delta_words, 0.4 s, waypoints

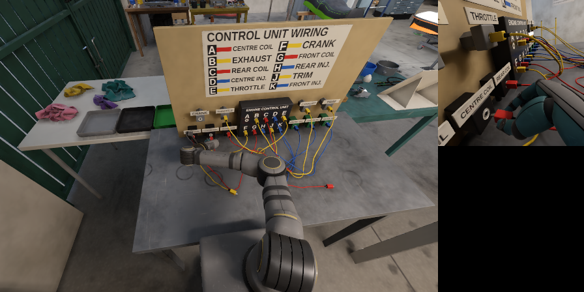R -36 645 600, -11 58 81, 99 0 14, 3, tips 14 29 104, 14 51 105, 6 38 53. Base. Head -8 49. Camera 707, 0 75 66, 100 0 0

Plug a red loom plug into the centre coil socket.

R away 7 tipnear 6 cw 1 tipright 1 close 3t502515495i502486494m500500500
